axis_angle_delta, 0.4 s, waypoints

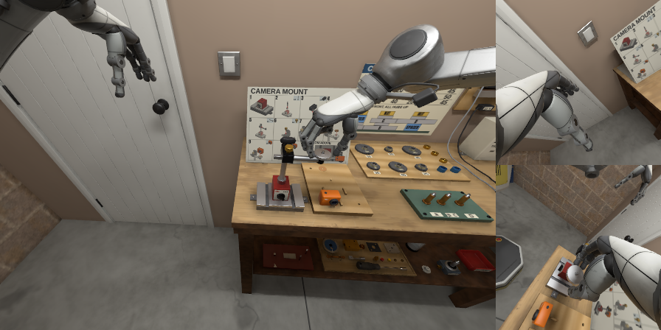R 525 -165 215, 0 -1 -100, 3 100 -1, 46, tips 13 19 134, 26 81 135, 6 81 135, -11 46 61. L 586 290 354, 0 0 -100, -100 0 0, 104, tips 9 10 133, 25 -112 135, 7 -113 135, -11 -113 131. Base. Camera 140 3 485, 77 4 -64, 5 -100 0

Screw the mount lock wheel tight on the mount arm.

right position: 0.1 0.2 -0.1; rotation: 0.00 0.01 1.00 54.4; gripper: 4.7; thumb: 0.0 0.1 0.0; index: 0.0 0.0 0.0; ring: 0.0 -0.3 1.0
left position: 0.0 0.2 0.0; rotation: -0.95 0.31 0.01 0.2
base: 0.0 0.0 0.0
